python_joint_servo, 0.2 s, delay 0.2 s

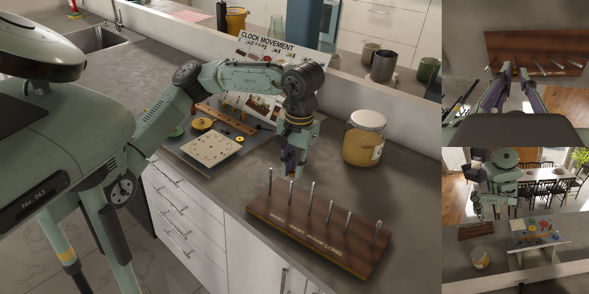R joints 6 115 72 92 -117 -105 -95, 480 -406 149, 0 0 -100, -18 -98 0, 16. Torso joints 615. Base. Camera -159 -618 719, 66 45 -60, 53 -85 -5
arm.servo_j([0.099, 2.010, 1.261, 1.614, -2.034, -1.828, -1.663])
arm.gripper.move(0.016)
torso.move(0.615)
base.move(0.000, 0.000, 0.000)

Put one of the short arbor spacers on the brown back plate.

arm.servo_j([0.099, 1.999, 1.272, 1.629, -2.031, -1.817, -1.689])
arm.gripper.move(0.008)
